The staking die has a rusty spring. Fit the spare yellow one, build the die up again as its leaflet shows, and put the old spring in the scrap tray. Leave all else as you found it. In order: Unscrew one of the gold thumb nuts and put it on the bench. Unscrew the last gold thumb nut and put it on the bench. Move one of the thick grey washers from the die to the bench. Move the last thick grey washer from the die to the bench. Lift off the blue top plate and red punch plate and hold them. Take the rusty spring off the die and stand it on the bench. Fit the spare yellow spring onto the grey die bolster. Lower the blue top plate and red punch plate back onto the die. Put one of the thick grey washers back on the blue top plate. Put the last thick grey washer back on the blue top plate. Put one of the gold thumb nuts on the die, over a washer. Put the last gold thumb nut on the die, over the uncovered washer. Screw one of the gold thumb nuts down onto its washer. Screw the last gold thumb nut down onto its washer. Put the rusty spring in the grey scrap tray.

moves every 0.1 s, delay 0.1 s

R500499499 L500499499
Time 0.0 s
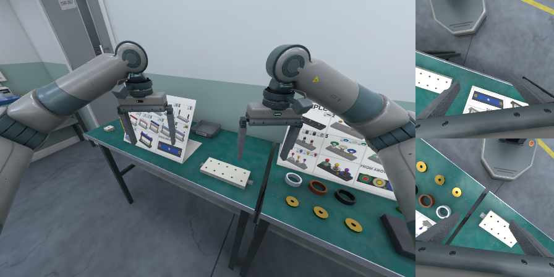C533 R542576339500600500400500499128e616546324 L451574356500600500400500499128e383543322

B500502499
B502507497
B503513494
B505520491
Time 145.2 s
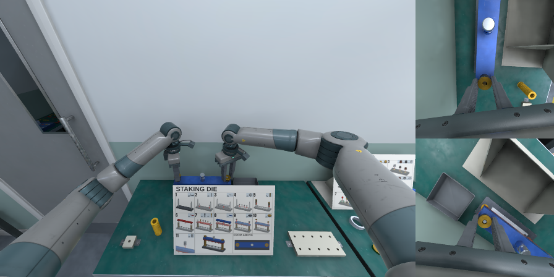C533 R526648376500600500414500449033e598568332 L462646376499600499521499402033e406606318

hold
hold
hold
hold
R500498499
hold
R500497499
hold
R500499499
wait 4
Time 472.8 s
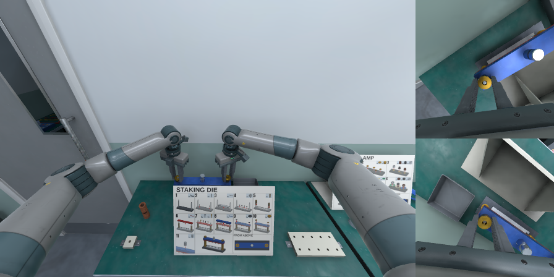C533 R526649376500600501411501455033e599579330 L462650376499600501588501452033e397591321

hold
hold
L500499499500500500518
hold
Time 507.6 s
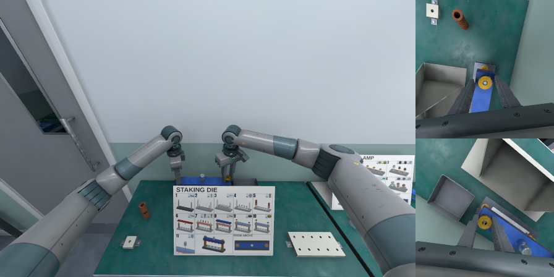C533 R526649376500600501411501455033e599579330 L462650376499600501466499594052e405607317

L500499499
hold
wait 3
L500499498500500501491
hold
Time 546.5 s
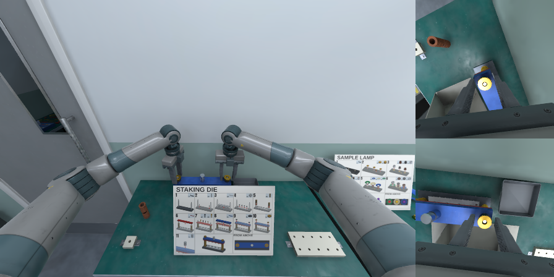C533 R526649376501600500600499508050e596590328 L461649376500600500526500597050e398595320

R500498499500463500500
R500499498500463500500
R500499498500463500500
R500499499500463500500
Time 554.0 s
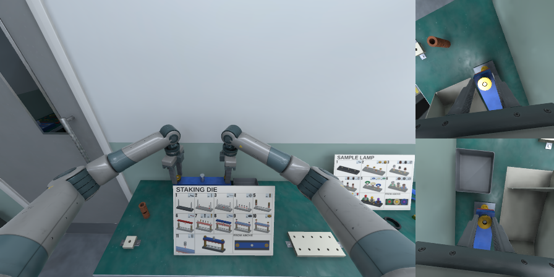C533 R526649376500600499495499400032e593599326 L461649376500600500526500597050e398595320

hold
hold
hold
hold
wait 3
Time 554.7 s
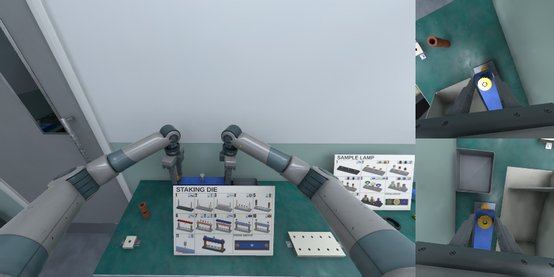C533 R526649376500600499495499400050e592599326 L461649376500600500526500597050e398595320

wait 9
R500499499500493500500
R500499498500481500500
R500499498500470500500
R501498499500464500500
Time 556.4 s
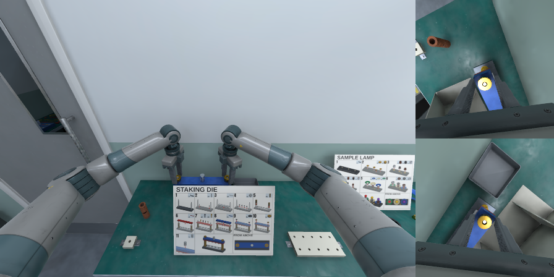C533 R526649376501600500557499418050e594595327 L461649376500600500526500597050e398595320

R500499499500462500500
R500499499500463500500
R500499499500463500500
R500499499500463500500
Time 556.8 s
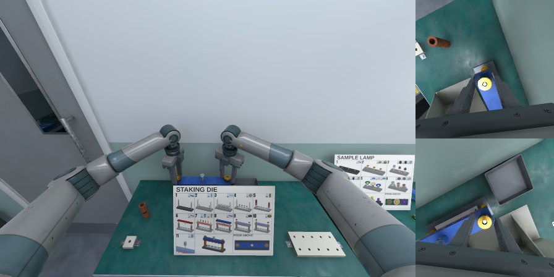C533 R526649376501600500585499447050e595593328 L461649376500600500526500597050e398595320

R500499499500463500500
R500499499500462500500
R501498498500462500500
R500498498500462500500
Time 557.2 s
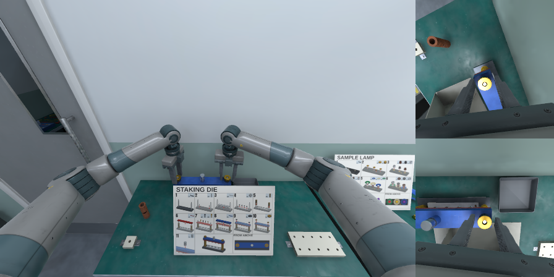C533 R526649376502600500600498497050e596589328 L461649376500600500526500597050e398595320

R500499499500463500500
R500499499500463500500
R500499499500463500500
R500499499500463500500
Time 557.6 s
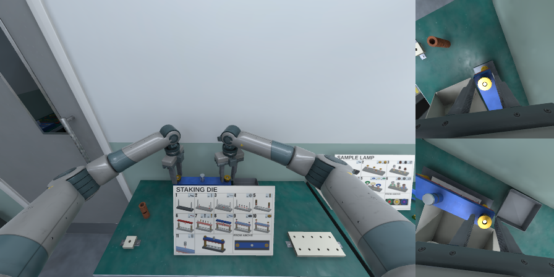C533 R526649376501600501591498542050e597587329 L461649376500600500526500597050e398595320

R500499499500463501500
R500499499499462500500
R500499499500462500500
R500499499500462500500
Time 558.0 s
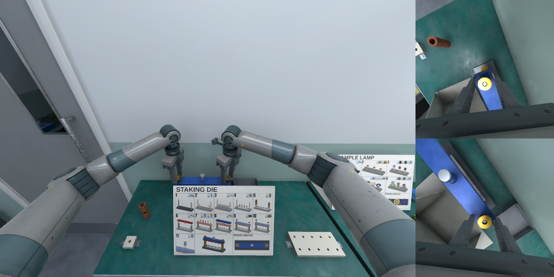C533 R526649376501600501562499578050e597585329 L461649376500600500526500597050e398595320

R500499499500463500500
R500499499500463500500
R500499499500463500500
R500499499500469500500
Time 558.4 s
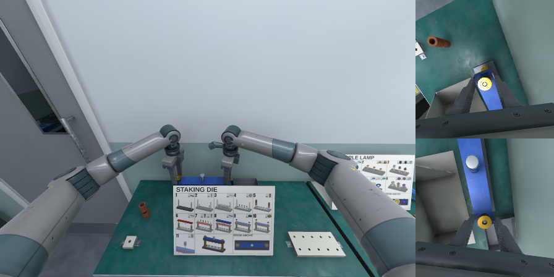C533 R526649376500600501521499598050e598583329 L461649376500600500526500597050e398595320

hold
R500499499500493500500
hold
hold
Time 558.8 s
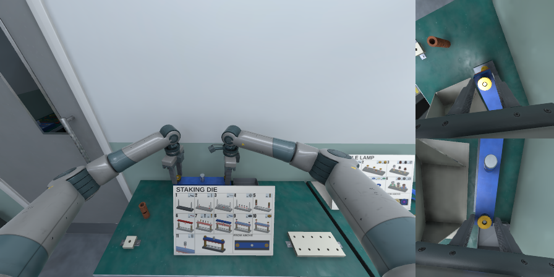C533 R526649376500600501505499600050e598583330 L461649376500600500526500597050e398595320

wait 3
R500499498500500500495
hold
R500499499500500500495
R501499499500500500495
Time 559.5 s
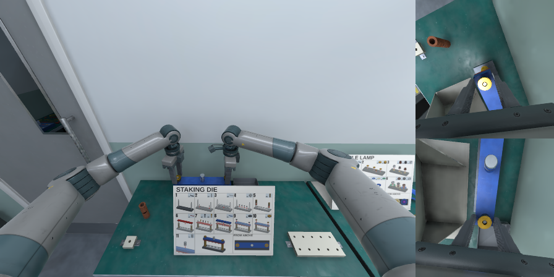C533 R526649376500600501505499600043e598583330 L461649376500600500526500597050e398595320

R500499499500500500495
R500499499500500500495
R500499499500500500495
R500499499500500500495
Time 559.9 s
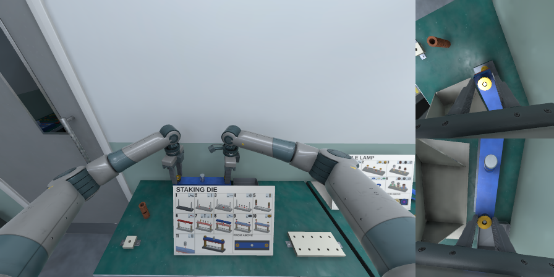C533 R526649376500600501505499600033e598583330 L461649376500600500526500597050e398595320

hold
R500499499500500500495
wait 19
R500499499500509500500
R500499499500525500500
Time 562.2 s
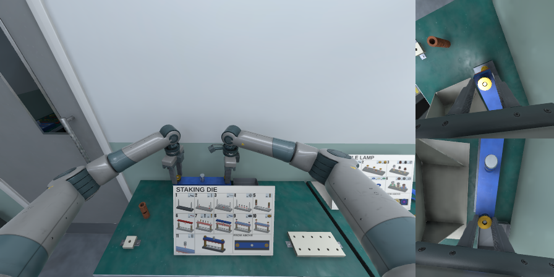C533 R526650376500600501505499600032e598583330 L461649376500600500526500597050e398595320

R500499499501539500500
R500499499501546500500
R501499499500548500500
R501499499501548500500
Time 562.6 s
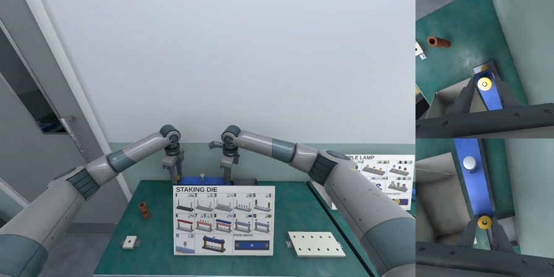C533 R526650376501600501549499587032e597585329 L461649376500600500526500597050e398595320

R501499499501548500500
R501499499501548500500
R501499499501549500500
R501499499501549500500
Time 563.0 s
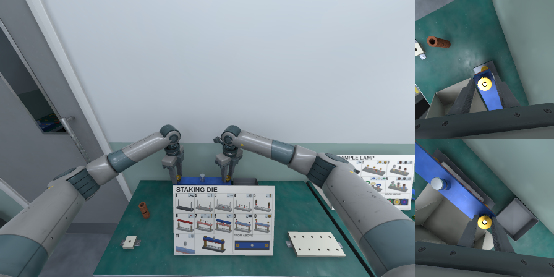C533 R526650376501600501586499551032e597587329 L461649376500600500526500597050e398595320

R501499499500549500500
R500499499500548500500
R500499499500548500500
R500499499501548500500
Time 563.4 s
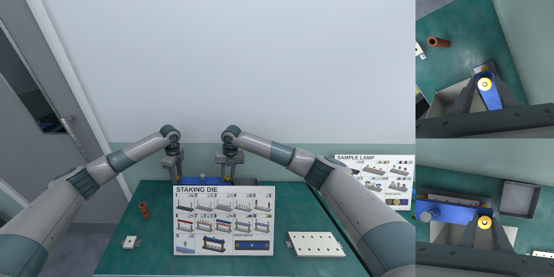C533 R526650376501600500599499486032e596590328 L461649376500600500526500597050e398595320

R500499499501548500500
R501499499500549500500
R501499499500549500500
R501499499500549500500
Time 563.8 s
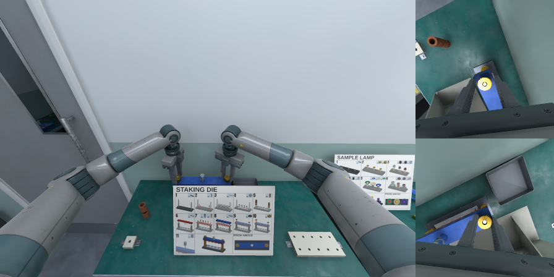C533 R526650376501600500574499433032e595593328 L461649376500600500526500597050e398595320

R500499499500548500500
R500499499501548500500
R500499499501548500500
R500498499500540500500
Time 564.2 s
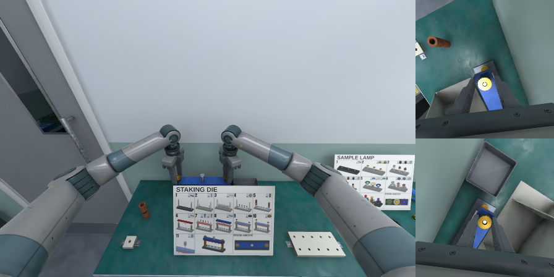C533 R526650376501600499530499405032e594596327 L461649376500600500526500597050e398595320

R500498499500524500500
hold
hold
hold
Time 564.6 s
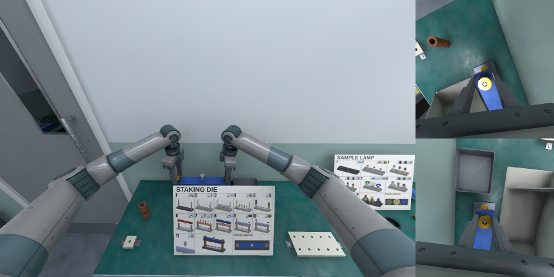C533 R526650376500600499495499400032e593598326 L461649376500600500526500597050e398595320

hold
R500499499500500500518
hold
hold
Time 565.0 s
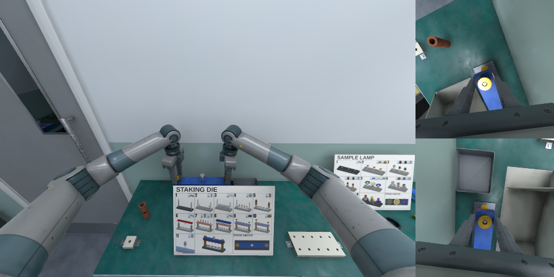C533 R526650376500600499495499400050e593598326 L461649376500600500526500597050e398595320

hold
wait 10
R500499499500493500500
R500499499500481500500
R501499499500470500500
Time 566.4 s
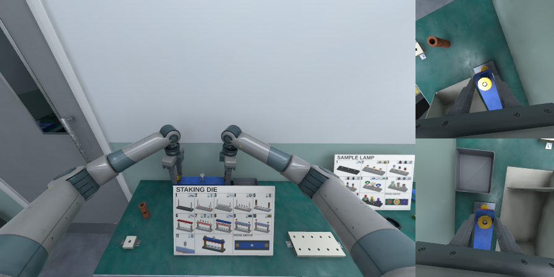C533 R526650376500600499497499400050e593598326 L461649376500600500526500597050e398595320

R501499498500464500500
R500499498500463500500
R500499498500462500500
R500498499500463500500
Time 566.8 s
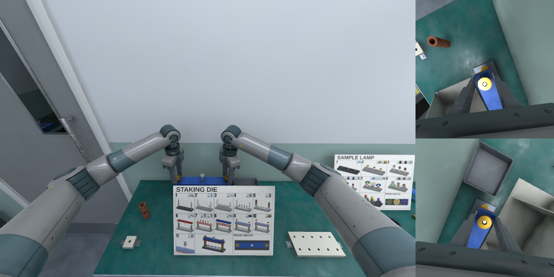C533 R526650376501600499542499409050e594595327 L461649376500600500526500597050e398595320

R501499499500463500500
R501499500500463500500
R501499499500462500500
R500498499500462500500
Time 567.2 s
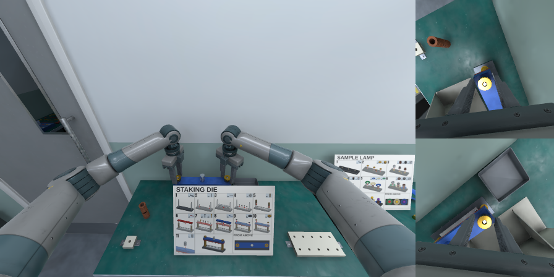C533 R526650376501600499574498433050e595593328 L461649376500600500526500597050e398595320

R499499499500462500500
R500499499500463500500
R500499499500463500500
R500498499500463501500
